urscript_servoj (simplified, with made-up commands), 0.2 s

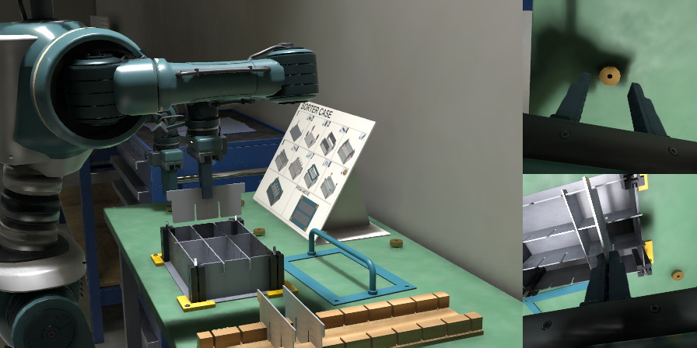R joints 91 13 -99 112 -93 82 -71, 328 16 154, 1 0 -100, 16 99 0, 1. L joints 87 73 -114 96 -94 63 20, 408 430 49, 0 0 -100, -7 -100 0, 46. Torso joints 481. Base. Camera -262 -1315 529, 46 86 -23, 88 -48 -3
right: servoj([1.5893, 0.2229, -1.7336, 1.9631, -1.6244, 1.4238, -1.2336])
right: rq_move(252)
left: servoj([1.5167, 1.2821, -1.9869, 1.6839, -1.6479, 1.1066, 0.3493])
left: rq_move(149)
set_torso([0.481])
set_base([0.000, 0.000, 0.0000])

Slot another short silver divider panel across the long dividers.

right: servoj([1.5637, 0.2194, -1.7598, 1.9551, -1.6595, 1.4027, -1.2309])
right: rq_move(254)
set_base([0.000, 0.000, 0.0004])
